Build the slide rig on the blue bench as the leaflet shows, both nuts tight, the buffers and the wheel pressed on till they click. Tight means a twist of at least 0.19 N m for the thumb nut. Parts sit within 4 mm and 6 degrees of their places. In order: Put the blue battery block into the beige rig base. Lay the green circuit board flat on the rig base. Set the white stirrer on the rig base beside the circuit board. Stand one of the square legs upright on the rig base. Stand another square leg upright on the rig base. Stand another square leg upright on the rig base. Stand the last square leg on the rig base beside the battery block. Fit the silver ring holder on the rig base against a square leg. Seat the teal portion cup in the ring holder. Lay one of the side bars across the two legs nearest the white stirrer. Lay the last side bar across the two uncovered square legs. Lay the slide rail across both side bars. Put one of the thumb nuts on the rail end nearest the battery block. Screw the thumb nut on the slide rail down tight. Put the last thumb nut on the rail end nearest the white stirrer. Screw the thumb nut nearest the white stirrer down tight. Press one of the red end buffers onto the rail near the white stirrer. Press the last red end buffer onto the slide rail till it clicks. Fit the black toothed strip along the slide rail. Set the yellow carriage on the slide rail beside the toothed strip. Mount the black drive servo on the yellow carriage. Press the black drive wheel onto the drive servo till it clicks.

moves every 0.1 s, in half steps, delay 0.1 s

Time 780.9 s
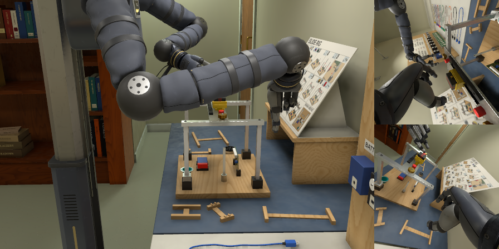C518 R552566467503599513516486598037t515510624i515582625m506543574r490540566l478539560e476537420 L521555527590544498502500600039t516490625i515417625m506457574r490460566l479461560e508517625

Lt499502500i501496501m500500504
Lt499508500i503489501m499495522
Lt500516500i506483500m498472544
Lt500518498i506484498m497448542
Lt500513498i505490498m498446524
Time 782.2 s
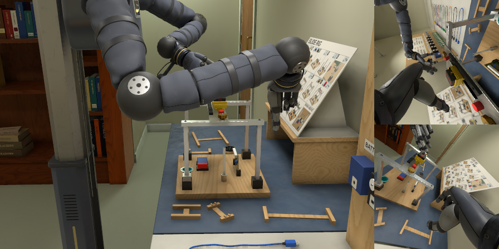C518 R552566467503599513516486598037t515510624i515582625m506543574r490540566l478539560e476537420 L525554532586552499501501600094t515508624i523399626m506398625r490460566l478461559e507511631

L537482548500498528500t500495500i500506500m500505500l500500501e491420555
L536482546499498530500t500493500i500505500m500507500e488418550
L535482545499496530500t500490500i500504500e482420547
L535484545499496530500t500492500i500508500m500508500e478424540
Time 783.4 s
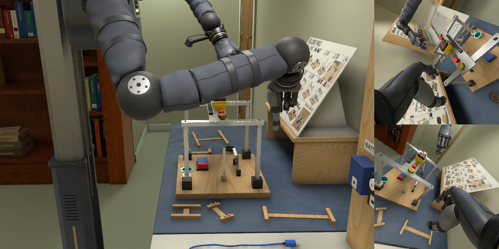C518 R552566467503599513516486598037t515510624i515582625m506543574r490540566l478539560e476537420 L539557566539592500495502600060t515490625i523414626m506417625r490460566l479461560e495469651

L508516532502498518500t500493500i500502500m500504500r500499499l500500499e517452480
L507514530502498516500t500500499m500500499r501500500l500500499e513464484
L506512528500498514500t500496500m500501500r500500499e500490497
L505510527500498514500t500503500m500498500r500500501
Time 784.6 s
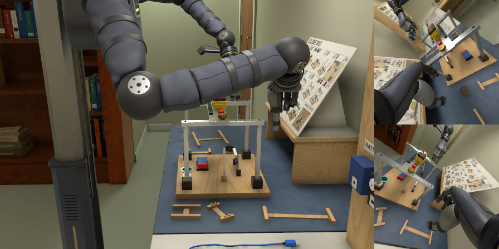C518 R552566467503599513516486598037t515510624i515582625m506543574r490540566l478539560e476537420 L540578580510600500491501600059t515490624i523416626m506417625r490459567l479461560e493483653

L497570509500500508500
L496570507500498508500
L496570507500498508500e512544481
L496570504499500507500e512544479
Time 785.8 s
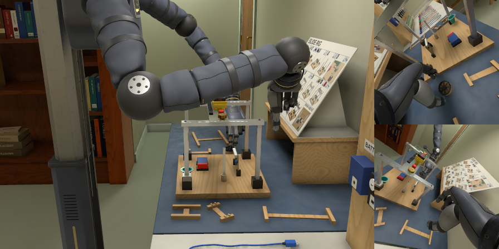C518 R552566467503599513516486598037t515510624i515582625m506543574r490540566l478539560e476537420 L538621579500600500490500600059t515490624i523416626m506417625r490459567l479461560e498516638

L500508500
hold
hold
L499504501
L500508503t500499500i501499499
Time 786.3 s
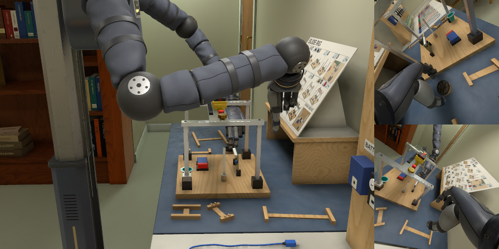C518 R552566467503599513516486598037t515510624i515582625m506543574r490540566l478539560e476538420 L538622579500600500490500600059t515490624i523416626m506417625r490459567l479461560e498516637

L499514501500498500500i501501499
L497518503i500499500
L497516500i500501500m500501500
L499514499
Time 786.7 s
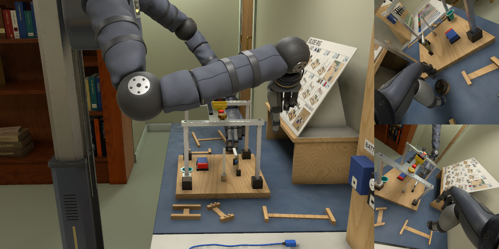C518 R552566467503599513516486598037t515510624i515582625m506543574r490540566l478539560e476538420 L538625580500600500490500599058t515489624i524416625m506417625r490459567l479461560e497519636

L499510501
L499506501
hold
hold
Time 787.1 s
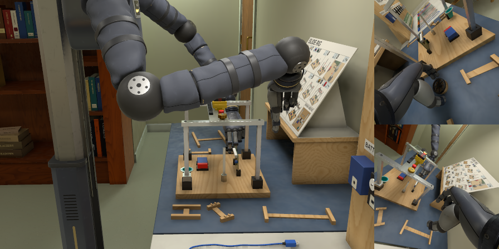C518 R552566467503599513516486598037t515510624i515582625m506543574r490540566l478539560e476538420 L538627580500600500490500599057t515489624i524417625m506418625r490459567l479461560e497520636

hold
L500500500t500496500i500502500m500501500r500500499l500500499
L500502500t500492499i500504500m500504499r500500497l500500498
Lt500498500i500502500m500501500r500500499l500500499
Lm500501500r500500501l500500501
Lt500497500i500504500m500504500
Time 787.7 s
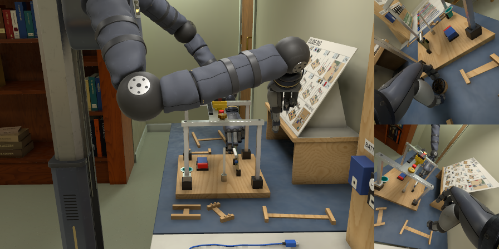C518 R552566467503599513516486598037t515510624i515582625m506543574r490540566l478539560e476538420 L538628580500600500490500599051t515485624i524420625m506420625r490460565l479461559e497520635

Lt500496500i500505500m500505500
Lt500496500i500505500m500505500
Lt500496500i500504500m500504500
Li500504500m500504500
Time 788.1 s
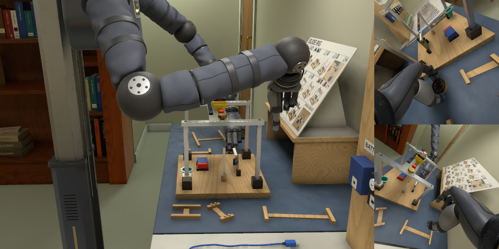C518 R552566467503599513516486598037t515510624i515582625m506543574r490540566l478539560e476538420 L538627580500600500490500599041t515481624i524426625m506426625r490459566l479461560e497520635

Lt500501500i500504500m500504500
Lt500499500i499500500m500501500
Lt500493499i499501500m500501499r500500498l500500498
Lt501487498i500502499m500502499r500500497l501500497
Li500504499m500504499r500500497
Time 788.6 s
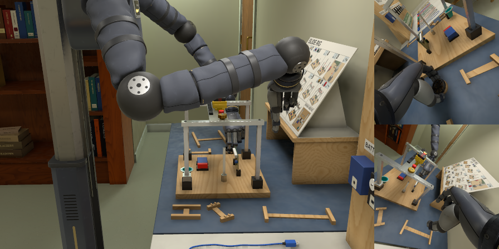C518 R552566467503599513516486598037t515510624i515582625m506543574r490540566l478539560e476538420 L538627580500600500490500599039t515480624i523427625m506427625r490459565l478461559e497520635

Li500506499m500506499r500500497l501499497
Lr500500497
Lr500500497l500500498
Lr500500497l500500498
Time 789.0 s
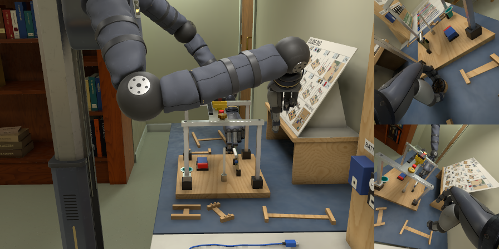C518 R552566467503599513516486598037t515510624i515582625m506543574r490540566l478539560e476538420 L538627580500600500490500599037t515479624i524427625m506427625r490459561l479460555e497520635

hold
L500498500r500499497l500499498
L500494500
L500488500
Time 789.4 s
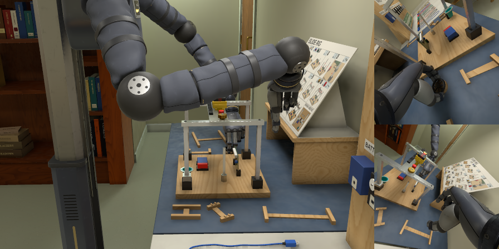C518 R552566467503599513516486598037t515510624i515582625m506543574r490540566l478539560e476538420 L538627580500600500490500599037t515479624i524427625m506427625r490459558l479459553e497520636

L497482500r499499499l500499499
L497478500
L500476503
L500476503r500499499l500500499
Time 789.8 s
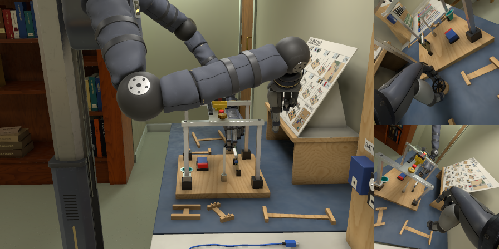C518 R552566467503599513516486598037t515510624i515582625m506543574r490540566l478539560e476538420 L537623580500600500490500599037t515479624i524427625m506427625r490458557l478458552e497517638

L503478503
L503482503
L501486501
L499490501
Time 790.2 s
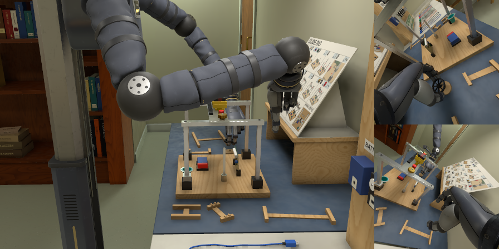C518 R552566467503599513516486598037t515510624i515582625m506543574r490540566l478539560e476538420 L538619580500600500490500599037t515479624i524427625m506427625r490457556l478458551e497514640

Le506490500
L500498500
hold
hold
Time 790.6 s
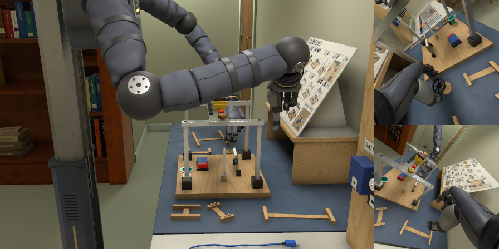C518 R552566467503599513516486598037t515510624i515582625m506543574r490540566l478539560e476537420 L538618580500600500489500599037t515479624i524427625m506427625r490457556l478458551e498512640

L497486503500498497500
L494470506498498493500
L489456511498498487500
L483448514497498483500
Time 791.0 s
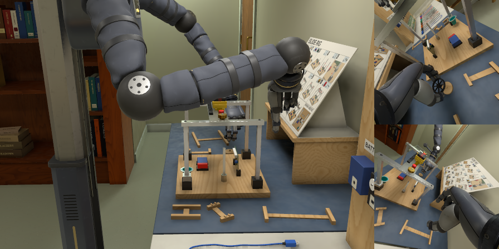C518 R552566467503599513516486598037t515510624i515582625m506543574r490540566l478539560e476537420 L537614581504600499489501599037t515479624i524427625m506427625r490457556l478458551e495508645

L483442514497498483500
L485440513497498483500
L483440512497496483500
L482442510497496483500e468454533
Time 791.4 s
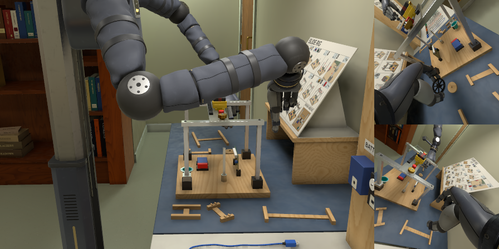C518 R552566467503599513516486598037t515510624i515582625m506543574r490540566l478539560e476537420 L534601584517598498487505599037t515479624i524427625m506427625r490457556l478458551e487498654

L482444507497498483500e471456527
L480448503495498482500e471458522
L480452497495498479500
L482456493495496476500
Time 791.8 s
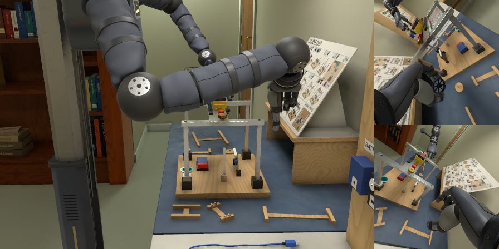C518 R552566467503599513516486598037t515510624i515582625m506543574r490540566l478539560e476537420 L531588585531595496486509599037t515479624i524427625m506427625r490457556l478458551e481488659

L484458490495496476500
L489456492495496476500e479480510
L489458492497496475500e462494516
L487456490495496473500e454506516
